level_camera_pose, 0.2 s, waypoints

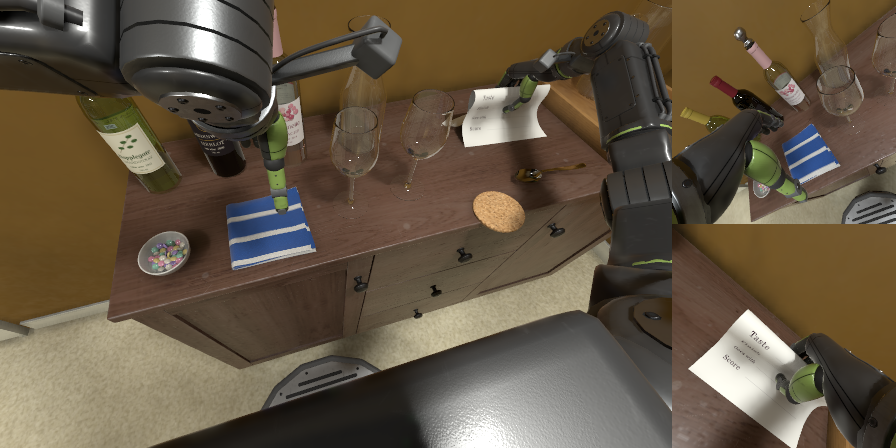R 404 421 611, 0 100 2, -34 -2 94, 8, tips 16 42 120, 20 63 124, 4 68 124, -12 67 121, -28 69 109. L -80 263 259, 0 100 0, 28 0 -96, 96, tips 15 12 123, 21 -106 124, 4 -106 125, -13 -107 122, -28 -104 102. Camera 473, 0 83 55, 100 0 0
R601605403500600502466498594008t500500500i500500500m500500500r500500500l500500500 L480566315500600500528500404096t500500500i500500500m500500500r500500500l500500500

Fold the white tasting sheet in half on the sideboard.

R601602403500600502466498594002t500503499i500496499m500497499r500496500l500497500
